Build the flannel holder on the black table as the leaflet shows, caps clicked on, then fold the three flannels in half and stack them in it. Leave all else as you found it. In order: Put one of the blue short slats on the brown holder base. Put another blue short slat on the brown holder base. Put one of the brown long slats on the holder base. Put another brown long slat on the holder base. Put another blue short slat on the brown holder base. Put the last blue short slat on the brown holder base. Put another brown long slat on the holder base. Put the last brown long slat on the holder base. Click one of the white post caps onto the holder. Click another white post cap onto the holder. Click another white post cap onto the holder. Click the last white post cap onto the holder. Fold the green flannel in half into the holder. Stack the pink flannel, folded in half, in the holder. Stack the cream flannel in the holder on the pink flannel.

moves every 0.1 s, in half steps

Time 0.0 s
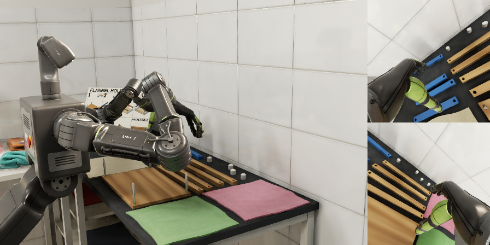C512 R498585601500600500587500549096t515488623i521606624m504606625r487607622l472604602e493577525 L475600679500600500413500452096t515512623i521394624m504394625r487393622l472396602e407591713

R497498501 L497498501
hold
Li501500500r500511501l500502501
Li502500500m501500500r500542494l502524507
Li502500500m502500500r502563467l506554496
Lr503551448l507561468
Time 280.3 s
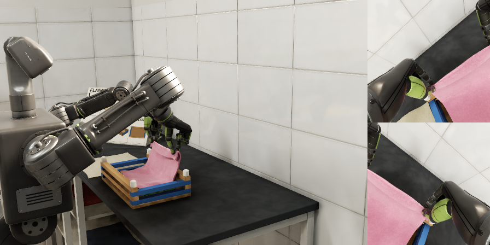C512 R494597596497600506584499554000t515531624i517546624m506545563r490543556l478542551e488530505 L472597638504600494407502462000t515468625i517452625m506455563r490457556l478458551e378575649

R478508487e494492499 L478508487
R479510485 L479508485
R476508486 L476508486
R476508486 L476508486
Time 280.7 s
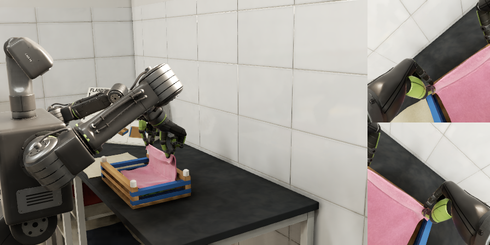C512 R489599593497600506584499554000t515531624i517546624m506545563r490543556l478542551e487528504 L467599635504600494407502462000t515468625i517452625m506455563r490457556l478458551e373576649

R476510486 L478510487
R480514486 L480512486
R482514487 L480514486
R482516487 L482516487
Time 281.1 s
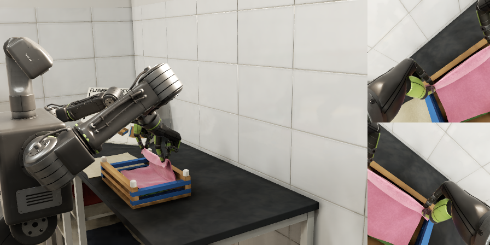C512 R485602591497600507584499554000t515531624i517546624m506545563r490543556l478542551e487528504 L463602633504600494408502462000t515468625i517452625m506455563r490457556l478458551e368577649

R481516489 L482514487
R489510491 L488508493
R496502495
R499498497 L499498497
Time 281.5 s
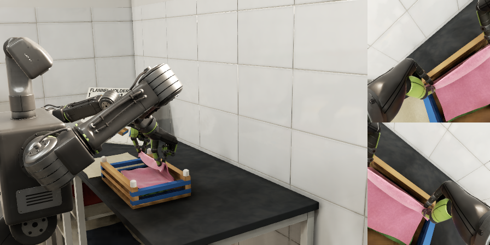C512 R483605589497600506584499554000t515531624i517546624m506545563r490543556l478542551e487529505 L461605631504600494408502462000t515468625i517452625m506455563r490457556l478458551e366577649

hold
hold
R498498496 L498498496
R491504492 L491506495
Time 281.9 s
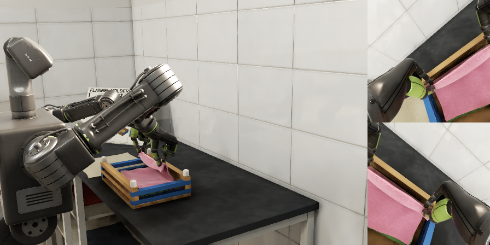C512 R482605589497600506584499554000t515531624i517546624m506545563r490543556l478542551e487529505 L461605631504600494407501462000t515468625i517452625m506455563r490457556l478458551e366577649

R485512491 L485514491
R481516489 L481516489
R481516489 L479516488
R481516489 L481516489
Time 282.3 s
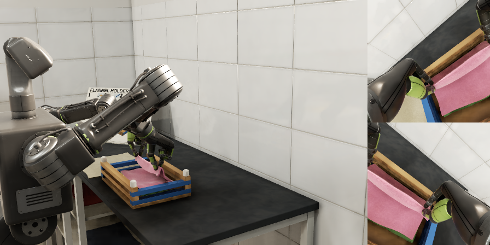C512 R479608588497600506584499554000t515531624i517546624m506545563r490543556l478542551e487529506 L457609629504600494407501462000t515468625i517452625m506455563r490457556l478458551e362577648

R479518488 L481514489
R479518488 L481514489
R481516489 L481516489
R483514490 L483514490
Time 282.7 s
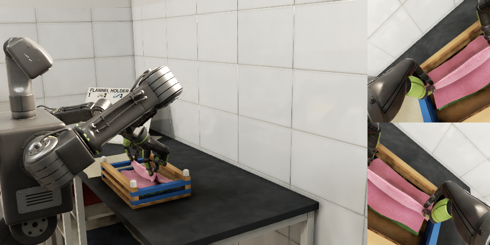C512 R475612585497600506584499554000t515531624i517546624m506545563r490543556l478542551e487530507 L453612627504600494407502462000t515468625i517452625m506455563r490457556l478458551e357577648

R485514491 L485514491
R486516489 L485514491
R486516489e496500511 L486514489
R486514489 L486514489
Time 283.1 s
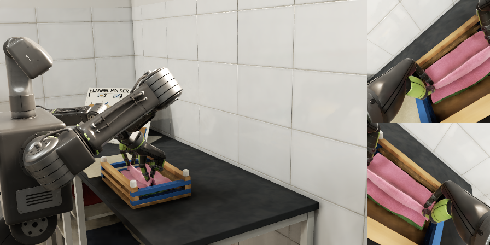C512 R472616584497600506584499554000t515531624i517546624m506545563r490543556l478542551e487531509 L450616626504600494407501462000t515468625i517452625m506455563r490457556l478458551e354576647

R486514492 L487516490
R490518494 L490518494
R496520495 L495520497
R501516498 L501516498
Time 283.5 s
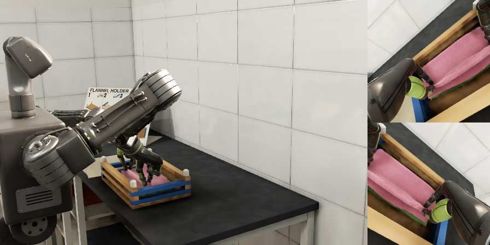C512 R470620583497600506584499554000t515531624i517546624m506545563r490543556l478542551e487533511 L448620625504600494407501462000t515468625i517452625m506455563r490457556l478458551e352577647

R503510499e509520501 L503510499
R503508499e513526498 L503506499
R503506499e513524498 L503506499
L503504499
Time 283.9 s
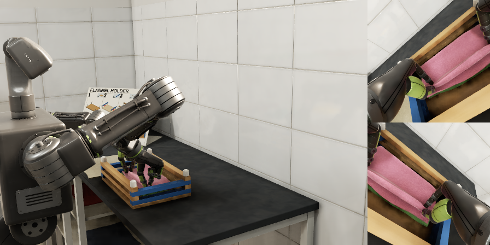C512 R470622583497600506584499554000t515531624i517546624m506545563r490543556l478542551e489537511 L448622625504600494407501462000t515468625i517452625m506455563r490457556l478458551e352578647

R501500498
hold
hold
R499494497 L498494499
R498486496 L497486498
